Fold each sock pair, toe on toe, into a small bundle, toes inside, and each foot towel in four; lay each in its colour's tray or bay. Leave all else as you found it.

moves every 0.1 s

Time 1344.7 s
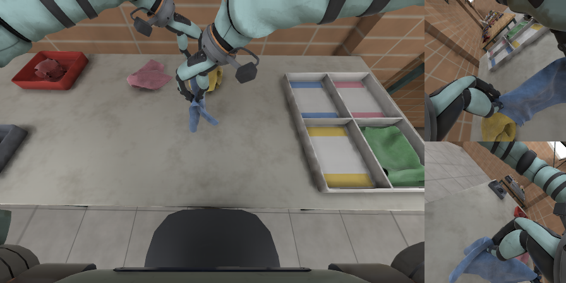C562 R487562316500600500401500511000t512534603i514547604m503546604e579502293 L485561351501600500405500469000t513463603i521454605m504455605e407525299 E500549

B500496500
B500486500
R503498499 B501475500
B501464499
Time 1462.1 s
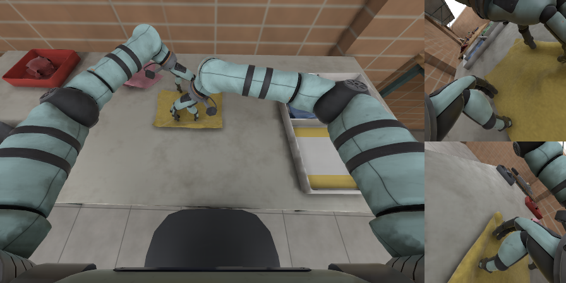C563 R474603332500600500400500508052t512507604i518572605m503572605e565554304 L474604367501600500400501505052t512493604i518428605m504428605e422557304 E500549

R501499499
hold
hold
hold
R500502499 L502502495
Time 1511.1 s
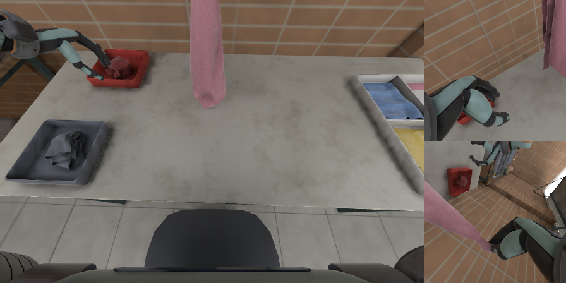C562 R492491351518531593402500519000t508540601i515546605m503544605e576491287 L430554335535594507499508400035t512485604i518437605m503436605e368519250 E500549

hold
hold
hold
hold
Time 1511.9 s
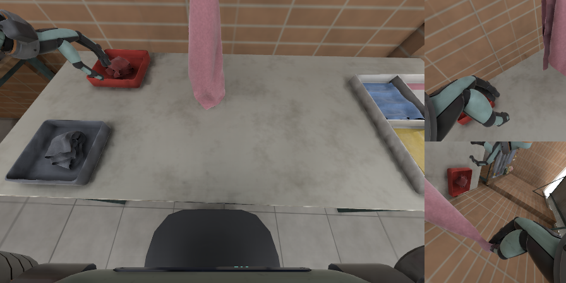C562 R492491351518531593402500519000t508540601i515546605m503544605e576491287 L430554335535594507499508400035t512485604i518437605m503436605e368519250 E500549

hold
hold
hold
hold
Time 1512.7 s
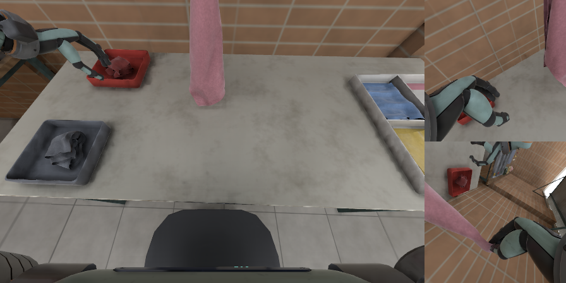C562 R492491351518531593402500519000t508540601i515546605m503544605e576491287 L430554335535594507499508400035t512485604i518437605m503436605e368519250 E500549

hold
hold
hold
hold
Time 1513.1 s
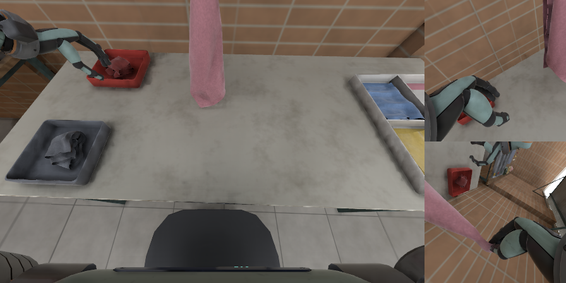C562 R492491351518531593402500519000t508540601i515546605m503544605e576491287 L430554335535594507499508400035t512485604i518437605m503436605e368519250 E500549

hold
hold
hold
hold
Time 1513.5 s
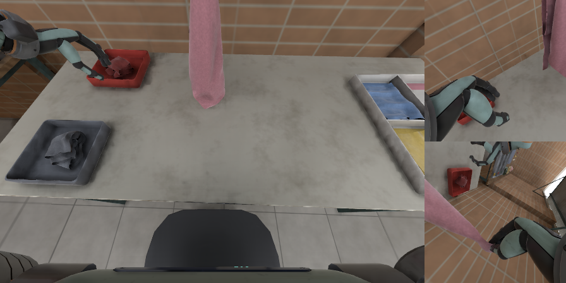C562 R492491351518531593402500519000t508540601i515546605m503544605e576491287 L430554335535594507499508400035t512485604i518437605m503436605e368519250 E500549

hold
hold
hold
hold
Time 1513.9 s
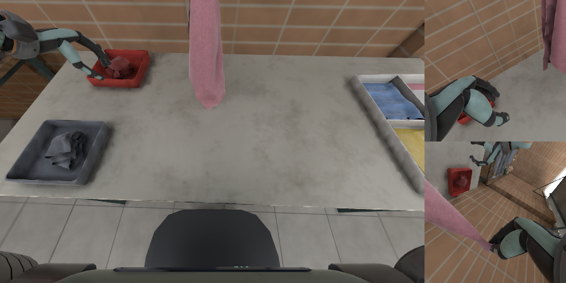C562 R492491351518531593402500519000t508540601i515546605m503544605e576491287 L430554335535594507499508400035t512485604i518437605m503436605e368519250 E500549

hold
hold
hold
hold
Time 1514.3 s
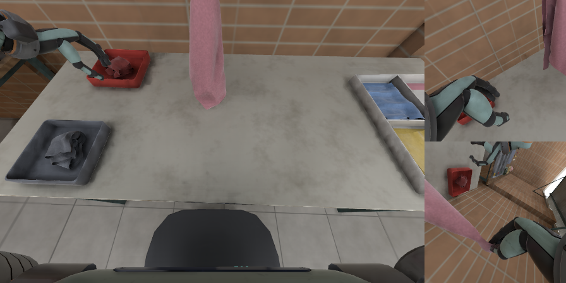C562 R492491351518531593402500519000t508540601i515546605m503544605e576491287 L430554335535594507499508400035t512485604i518437605m503436605e368519250 E500549

hold
hold
hold
hold
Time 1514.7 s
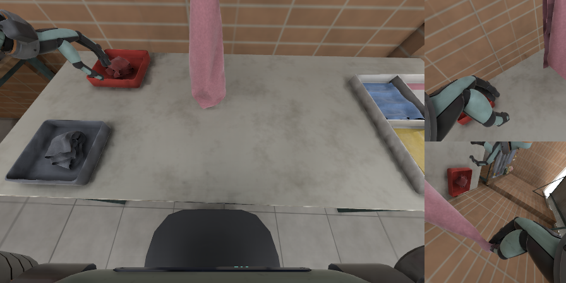C562 R492491351518531593402500519000t508540601i515546605m503544605e576491287 L430554335535594507499508400035t512485604i518437605m503436605e368519250 E500549

hold
hold
hold
hold
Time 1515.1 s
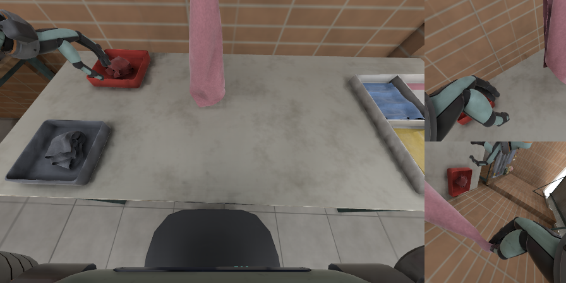C562 R492491351518531593402500519000t508540601i515546605m503544605e576491287 L430554335535594507499508400035t512485604i518437605m503436605e368519250 E500549

hold
hold
hold
hold
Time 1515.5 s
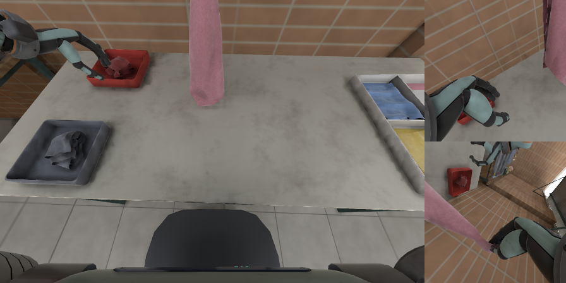C562 R492491351518531593402500519000t508540601i515546605m503544605e576491287 L430554335535594507499508400035t512485604i518437605m503436605e368519250 E500549

hold
hold
hold
hold
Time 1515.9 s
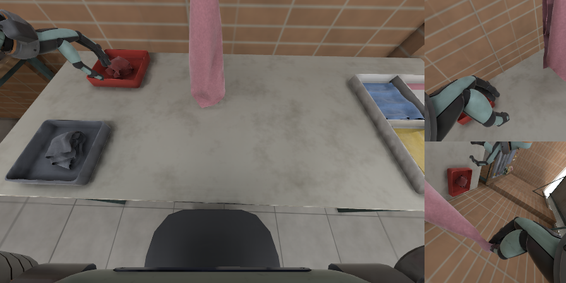C562 R492491351518531593402500519000t508540601i515546605m503544605e576491287 L430554335535594507499508400035t512485604i518437605m503436605e368519250 E500549

hold
hold
hold
hold
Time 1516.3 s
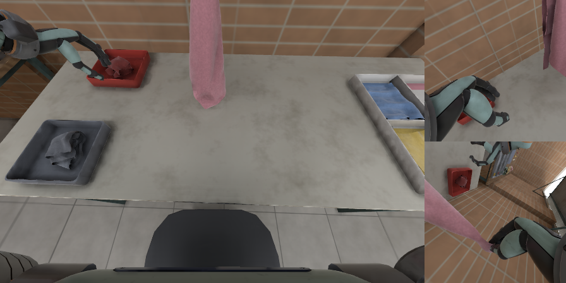C562 R492491351518531593402500519000t508540601i515546605m503544605e576491287 L430554335535594507499508400035t512485604i518437605m503436605e368519250 E500549

hold
hold
hold
hold
hold
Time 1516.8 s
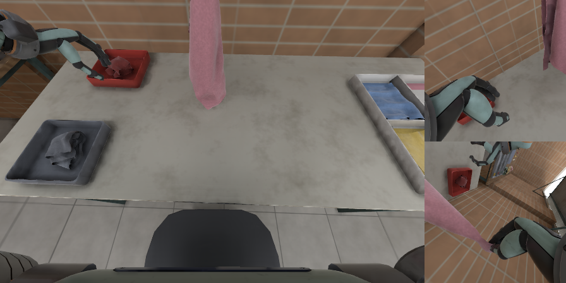C562 R492491351518531593402500519000t508540601i515546605m503544605e576491287 L430554335535594507499508400035t512485604i518437605m503436605e368519250 E500549

R502499498501498500500
R502499498501496500500
R502498497500495500500
R502498497500494500500
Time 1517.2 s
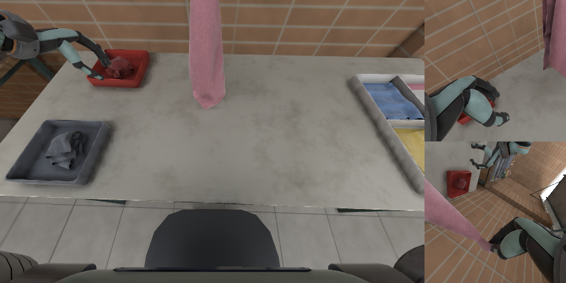C562 R492491351512530594401500512000t508540601i515546605m503544605e578492287 L430554335535594507499508400035t512485604i518437605m503436605e368519250 E500549

R501500497500493500500
R501500497500492500500
R502499497500491500500
R502499498500491500500
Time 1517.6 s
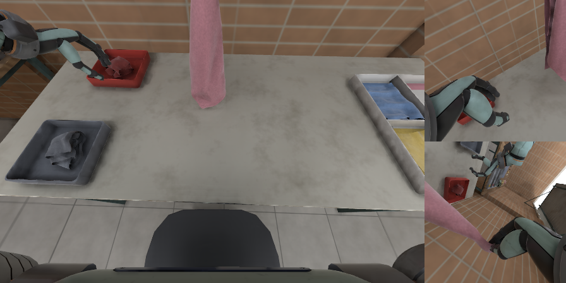C562 R492491350500530595400500500000t508540601i515545605m503544605e582495287 L430554335535594507499508400035t512485604i518437605m503436605e368519250 E500549

R502499497500490500500
R501499496500489500500
R501500496500489500500
R501500496500489500500
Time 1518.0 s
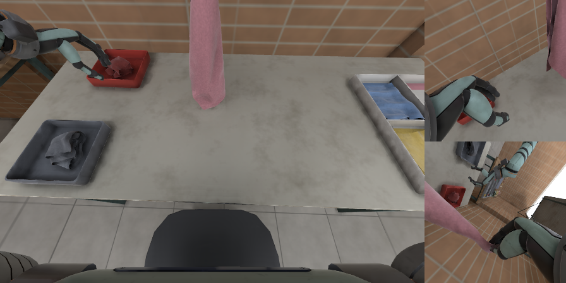C562 R491491349484531594401500484000t508539601i515545605m503543605e585498288 L430554335535594508499508400035t512485604i518437605m503436605e368519250 E500549

R501501496500488500500
R501500496500488501500
R501500496500488501500
R501500497500488500500
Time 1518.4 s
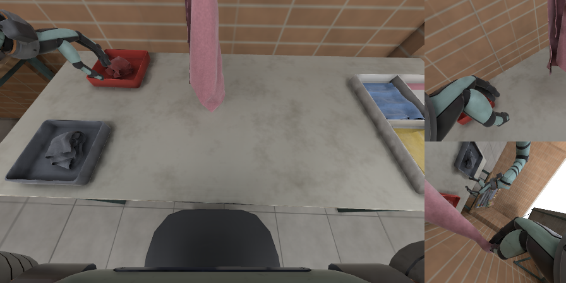C562 R491492348467531589406500466000t508539602i515545605m504543605e588504290 L430554335535594508499508400035t512485604i518437605m503436605e368519250 E500549

R501499497500489500500 L502498499499500497500
R501499496500489500500 L503498500499500494500m500501500
R501500496500489500500 L503499501499500494500
R501500498500490500500 L503499501498500494500
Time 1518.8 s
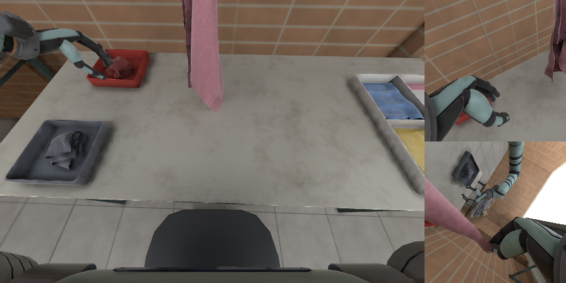C562 R490492346453531583413500451000t508539602i515545605m504543605e588510293 L431554335542591506500506400035t512485604i518437605m503437605e368519250 E500549

R501500498500491500500t507517492 L503498501498500493500
R501500498500492500500 L503498500499500493500t500499500
R501499497500493500500 L503498500499500494500
R501498497500494500500 L504498500498500494500
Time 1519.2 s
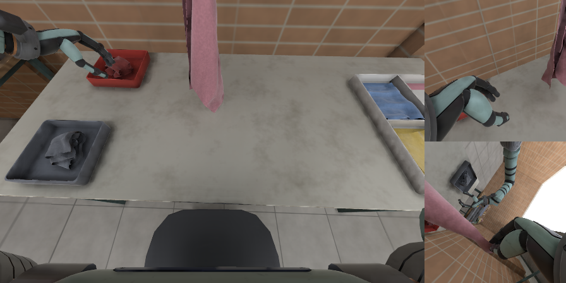C562 R490493346443531577420500441000t508539602i515545605m504543605e587514295 L433554336551586503500503400034t512484604i518437605m503437605e368519250 E500549

R500499497500495500500 L504499501498500493500
R500500498500496500500e498504502 L503499501498500493500
R501503498e500503501 L503499500498500494500
R501506498e502507501 L503499500499500494500
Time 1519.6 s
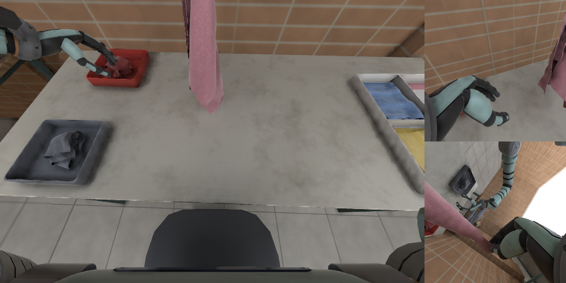C562 R490494345440531574422500437000t508539602i515545605m504543605e586515296 L434554336559581500500500400034t512484604i518437605m503437605e368520250 E500549

R501508498e502506501 L503499501499500493500
R501509499 L503499501498500493500
R502508499 L504500501498500494500t501495500i499502500m500501500
R502507499500499500500 L504500501499500494500t500499500i500501500
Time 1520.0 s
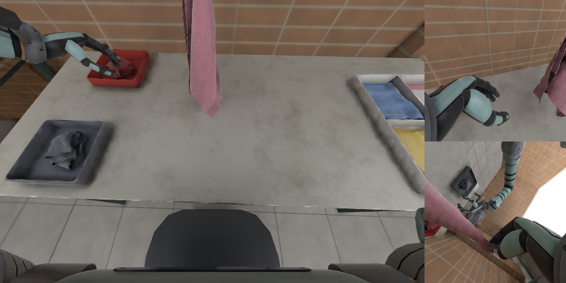C562 R490499345440531574422500437000t508539602i515545605m504543605e588518296 L435555337567574498500497400031t513482604i518438605m503438605e368521251 E500549

R502507499 L504499500499500493500t500497500i500502500
R501506498 L504499500498500493500t500501500i500500501
R501505498 L504498500498500494500t500501500
R501505498 L504498500499500494500
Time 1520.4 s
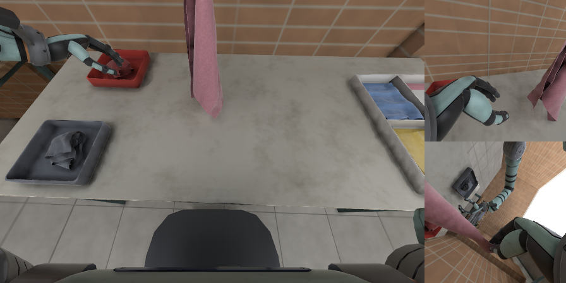C562 R490502345440531573423500436000t508539602i515545605m504543605e589521296 L437555338574568496500495400031t513482604i518438606m503438605e368522252 E500549

R500505499 L504499501498500493500i500500499
R500505499 L503499501498500494500
R500505499 L503499500499500494500
R501504499 L504499500499500494500
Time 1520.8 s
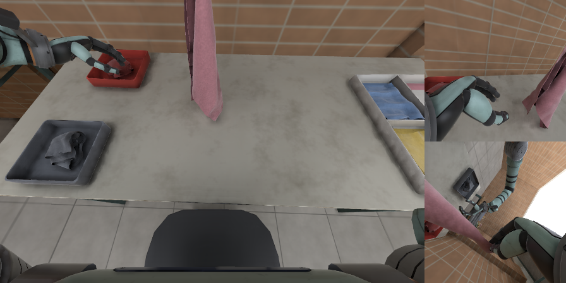C562 R490505345440531573423500436000t508539602i515545605m504543605e589522296 L438555338580560495499492400031t513483604i518439605m503438605e368523252 E500549

R501502499 L503498500499500496500
L501498499
hold
hold
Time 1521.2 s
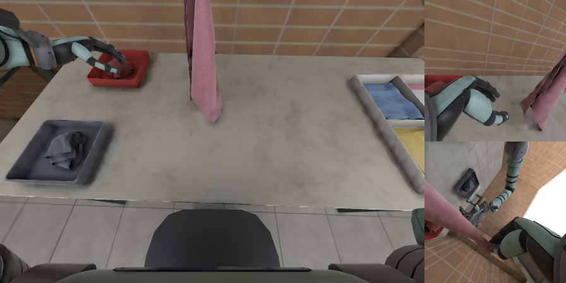C562 R490506346440531573423500436000t508539602i515545605m504543605e589523297 L439555339582557494499491400032t513483604i518439605m503438605e368524253 E500549

hold
hold
hold
hold
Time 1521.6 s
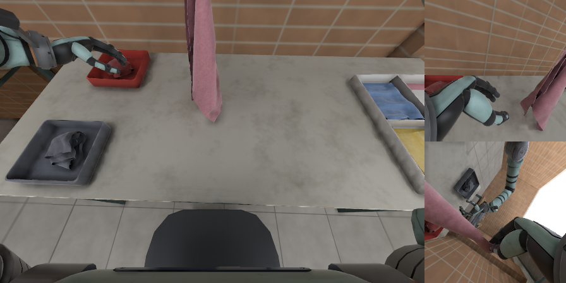C562 R490506346440531573423500436000t508539602i515545605m504543605e589523297 L439555339582557494499491400032t513483604i518439605m503438605e368524253 E500549

hold
hold
hold
hold
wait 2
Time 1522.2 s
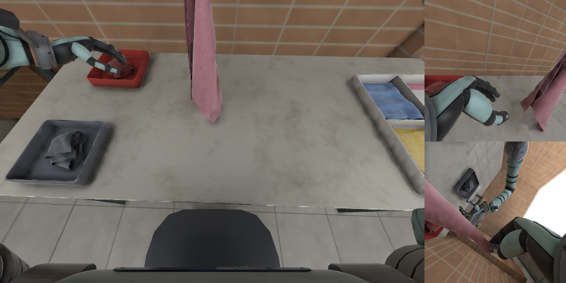C562 R490506346440531573423500436000t508539602i515545605m504543605e589523297 L439555339582557494499491400032t513483604i518439605m503438605e368524253 E500549

hold
hold
hold
hold
hold
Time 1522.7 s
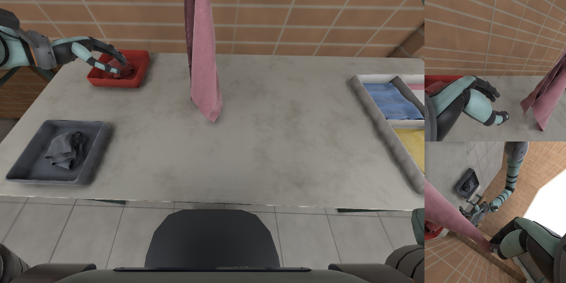C562 R490506346440531573423500436000t508539602i515545605m504543605e589523297 L439555339582557494499491400032t513483604i518439605m503438605e368524253 E500549

hold
hold
hold
L510509500499497498500t500499500i500499500
L518520502498494497500t500495499i500502500m500501500
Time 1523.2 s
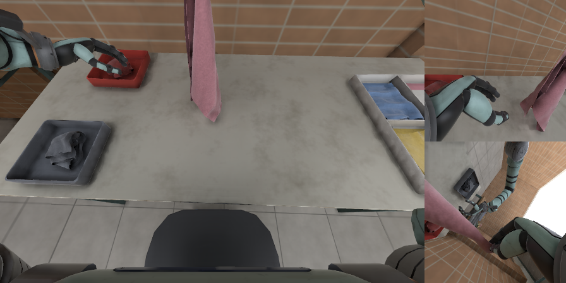C562 R490505346440531573423500436000t508539602i515545605m504543605e589523297 L439555339582556495500491400032t513483604i518438605m503438605e368524254 E500549

L520524502497494496500t500499500i500501500m500502500
L520523500497494496500t500497500m500501500
L520524499498493496500t501493499i500504500m500502500
L520524499498494496500t500501500i500499500m500500501
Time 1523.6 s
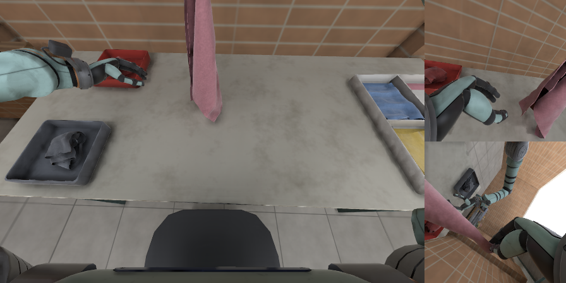C562 R490506346440531573423500436000t508539602i515545605m504543605e589523297 L448566340586551500509486401027t513480604i518440605m503440605e369527259 E500549

L520524499498494496500t500497500i500502500m500502500
L520524499498494497500t500504501i500500501m500501500
L521520500498495497500
L522515502498495496500
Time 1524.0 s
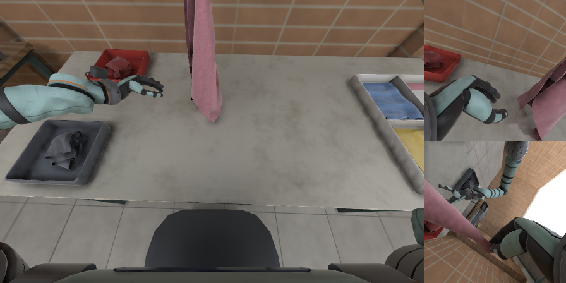C562 R490506346440531573423500436000t508539602i515545605m504543605e589523297 L458578340589546506516481403026t513479605i518441606m503441605e371537266 E500549

L523513503498495496500t500501500
L523512504498495497500e510530517
L522512504498495497500e512529516
L522511504498495497500e513529514
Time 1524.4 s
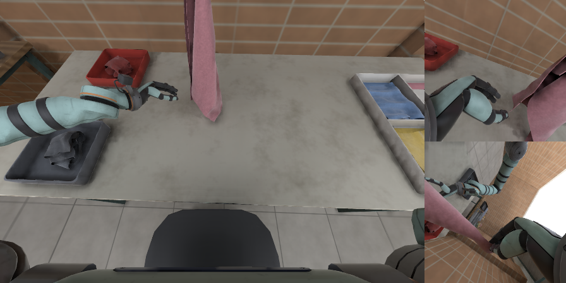C562 R490505345440531573423500436000t508539602i515545605m504543605e589523297 L467583342590541510521477405026t513480605i518441606m503441605e375550272 E500549

L518507502499497498500e512522511
L515505500e510515509
L513504500e509512509
L512504501e509510509
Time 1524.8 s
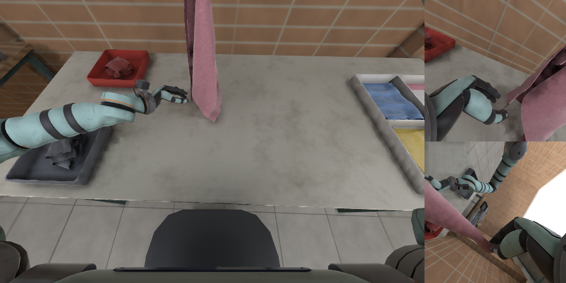C562 R490505345440531573423500436000t508539602i515545605m504543605e589523297 L475588343591539513524475406026t513480605i518441606m503441605e379558276 E500549

L512504502
L511504501
L507502499
L503499499
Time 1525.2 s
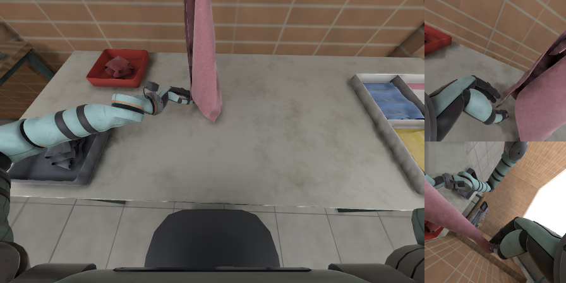C562 R490505345440531573423500436000t508539602i515545605m504543605e589523296 L479590344591539513524475406026t513480605i518441606m503441605e382561278 E500549

hold
hold
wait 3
L502497499
L505497500
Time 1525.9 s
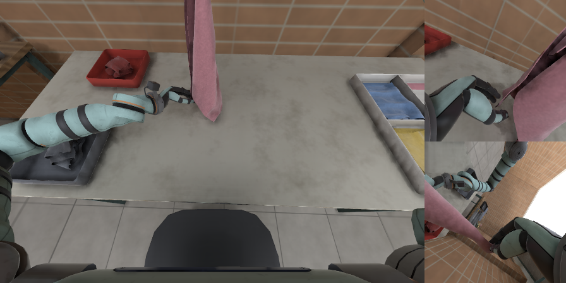C562 R490505345440531573423500436000t508539602i515545605m504543605e589523296 L480590344591539513524475406026t513480605i518441606m503441605e382562279 E500549

L506497500
L505497500
L503497500
hold
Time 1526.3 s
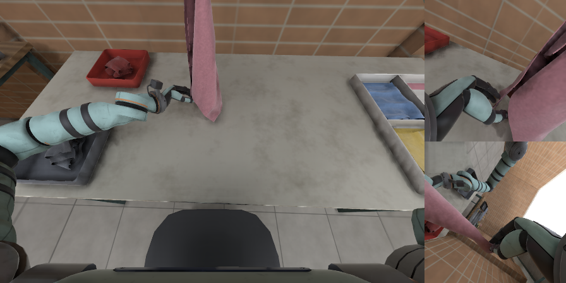C562 R490505345440531573423500436000t508539602i515545605m504543605e589523296 L482589345591539513524475406026t513480605i518441606m503441605e384562280 E500549

hold
Lt500497500i500505500m500503500
Lt500494500i500507500m500505500
Li500508499m500505500
Lt500495500i500508499m500505500
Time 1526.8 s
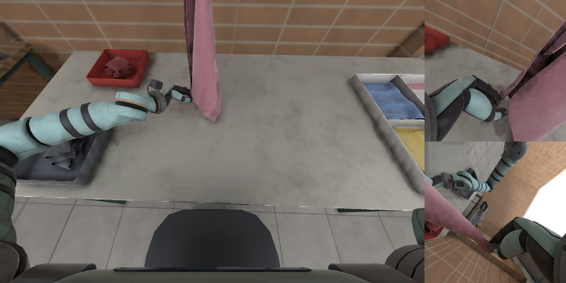C562 R490505345440531573423500436000t508539602i515545605m504543605e589523296 L482589345591539513524475406017t513476605i518447606m503445605e384562280 E500549

Lt500495500i500507500m500505500
Lt500495500i500505500m500505500
Lt499495500i500506500m500505500
Lt499495500i500506499m500505500
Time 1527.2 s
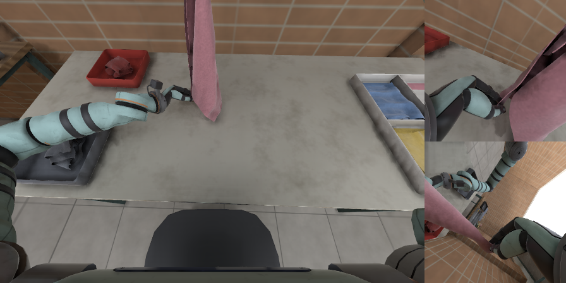C562 R490505345440531573423500436000t508539602i515545605m504543605e589523296 L482589345591539513524475406004t513470605i518455606m504452605e384562280 E500549

Lt500495500i500506499m500505500
Lt500494500i500505499m500505500
Lt500493500m500506500
Lt500492499i500505498m500506500
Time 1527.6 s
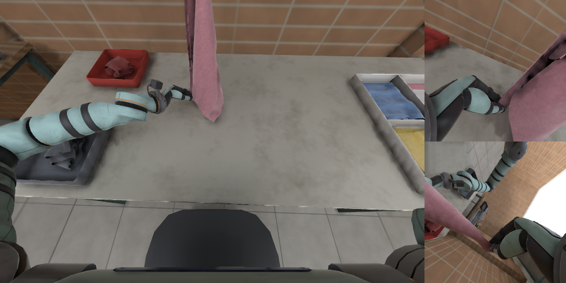C562 R490505345440531573423500436000t508539602i515545605m504543605e589523296 L482589345591539513524475406000t512467606i519457606m503458606e384562280 E500549

Lt501492498i499503499m500502499
Lt502485496i498509497m500504498
Lt503479492i497513494m501506496
Lt503474490i498517493m501508496
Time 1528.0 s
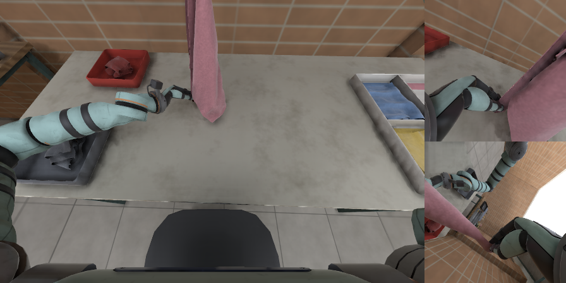C562 R490505345440531573423500436000t508539602i515545605m504543605e589523296 L482589345591539513524475406000t512464606i521459605m504458606e384562280 E500549

Lm501509496
Lt503476490i495514493
hold
R501498498500501500500 L499498499i498515493
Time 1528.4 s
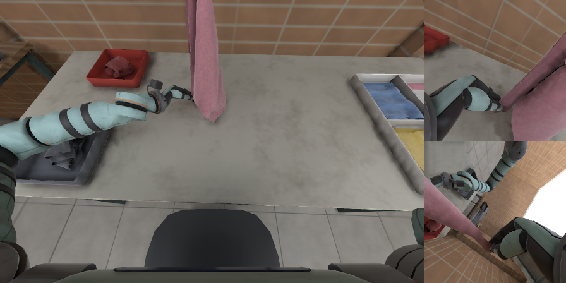C562 R490505345440531574423500437000t508539602i515545605m504543605e589523296 L482589345591539513524475406000t511464605i518459605m505459606e384562280 E500549

R504497498497504500500 L492494499501502503500
R509496498493508501500 L484490500502504506500
R511496497491511501500e511483489 L480488500502504507500
R512497496490511500500 L480487499502505507500
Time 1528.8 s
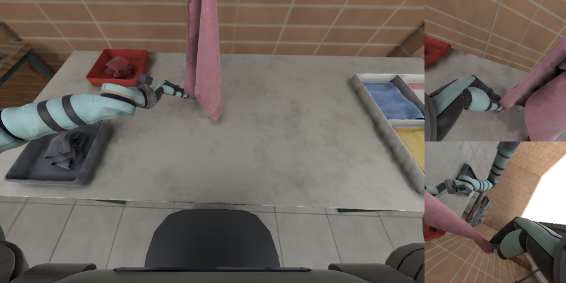C562 R493505345448537577416494446000t508539602i515545605m504543605e593518293 L475586345589545510522479405000t511464605i518459605m505459606e380554278 E500549

R512497497490510500500 L481486499502505507500
R511498499491510500500 L482485499502505508500
R511499499491511500500 L481485500502505508500
R511499499490511500500 L480485500501505507500
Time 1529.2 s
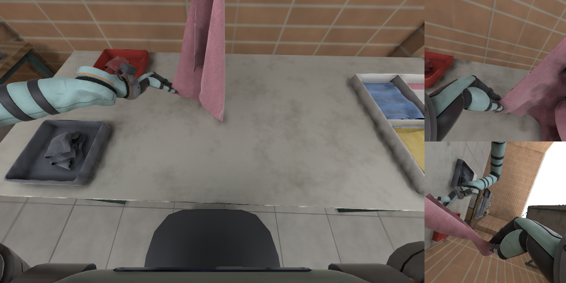C562 R499505345462550578408486464000t508539602i515545605m504543605e596511288 L465580345583556504515485402000t511464605i518459605m505458606e376541275 E500549

R510500498490510500500 L480485500501505507500
R510501498491510500500 L480484500502505508500e498476493
R511501499491511500500 L482483500502505508500e498479493
R510501499490511501500 L483483499502505507500e498482492
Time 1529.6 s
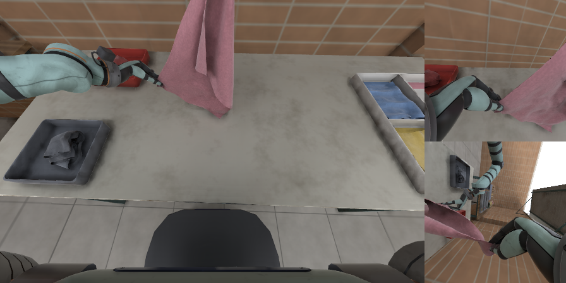C563 R504506345474561575404481482000t509539602i515545605m504543605e598506284 L456573345576565500510489401000t511464605i518459605m505458606e374529271 E500549

R508501500490511501500 L484482499502505507500e497487492
R506501499491511500500 L485481499502505508500
R506504499491511500500 L486482499502505508500
R507503499491510500500 L486481500502505507500
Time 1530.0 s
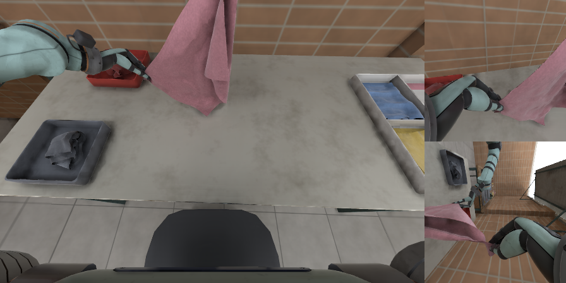C562 R507508345484570570402479499000t508539602i515545605m504543605e597502282 L450567346569572498504493400000t511464605i518459605m505458606e373525267 E500549

R507504499491510500500 L487480500502505507500m499509495
R506505499490511500500 L487479499502505508500
R505504498490511500500 L487477499502505508500
R505504499491510500500 L488478499502504507500
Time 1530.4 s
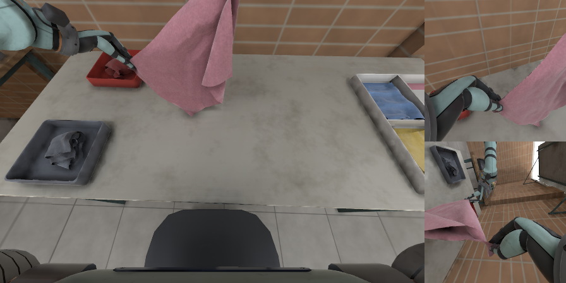C562 R510512345495581559404480520000t509539602i515545605m504543605e596498281 L442558346559580495496496400000t510464605i518459605m502459606e373522264 E500549

R504506499491510500500 L489478499502505507500
R504508500491511501500 L490479499501505508500
R503508500491511501500 L490478499502505507500
R503508500491511500500 L489476499502505507500
